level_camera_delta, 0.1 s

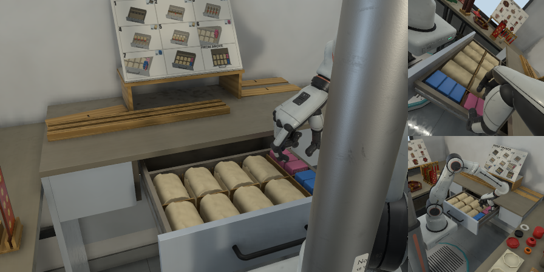R 250 477 822, 6 100 2, -94 6 -34, 32, tips 22 29 160, 22 104 161, 9 62 106, -14 57 94, -30 56 85. Base. Camera 583, -1 44 90, 100 1 0

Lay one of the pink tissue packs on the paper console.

R500506500499500503499t500500500i500500500m500500500r500500500l500500500 B500500500
